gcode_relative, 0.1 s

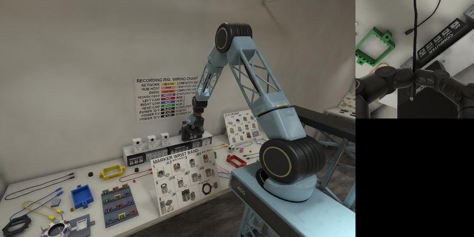R -33 -710 1045, -7 -25 -97, 70 -70 13, 0, tips 0 -13 157, 30 95 176, 0 8 160, -30 96 176. Base. Camera 591 241 1636, -42 -82 -39, -90 44 5

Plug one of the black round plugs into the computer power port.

G91 G1 X-1.0 Y-3.8 Z27.3 A-0.4 B0.5 C2.4 S0.0
